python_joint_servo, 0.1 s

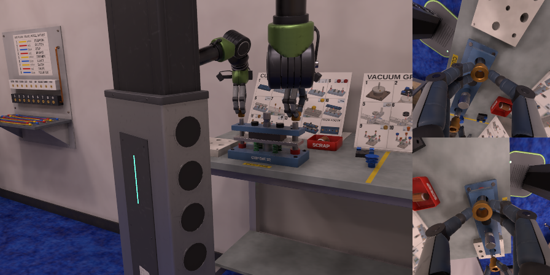R joints -41 1 104 -20 -70 -150, 444 46 172, 0 0 -100, -98 -20 0, 26, tips 0 -22 145, 12 21 146, -12 22 146. L joints -5 -20 124 -26 -73 -139, 385 240 173, 0 0 -100, 82 58 0, 22, tips 0 19 144, 12 -20 146, -12 -20 146. Torso joints 834. Base. Camera -558 -728 387, 61 76 -23, 77 -63 -5
right.servo_j([-0.710, 0.022, 1.815, -0.341, -1.222, -2.615])
right.gripper.move(0.026)
right.move_thumb(0.000, -0.022, 0.145)
right.move_index(0.012, 0.021, 0.146)
right.move_middle(-0.012, 0.022, 0.146)
left.servo_j([-0.092, -0.354, 2.167, -0.452, -1.276, -2.423])
left.gripper.move(0.022)
left.move_thumb(0.000, 0.019, 0.144)
left.move_index(0.012, -0.020, 0.146)
left.move_middle(-0.012, -0.020, 0.146)
torso.move(0.834)
base.move(0.000, 0.000, 0.000)

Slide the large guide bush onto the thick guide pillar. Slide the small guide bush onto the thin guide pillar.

right.servo_j([-0.709, 0.017, 1.801, -0.342, -1.201, -2.607])
right.gripper.move(0.012)
right.move_thumb(0.000, -0.009, 0.140)
right.move_index(0.012, 0.010, 0.143)
right.move_middle(-0.012, 0.009, 0.142)
left.servo_j([-0.090, -0.358, 2.149, -0.455, -1.257, -2.414])
left.gripper.move(0.008)
left.move_thumb(0.000, 0.007, 0.140)
left.move_index(0.012, -0.010, 0.142)
left.move_middle(-0.012, -0.009, 0.142)
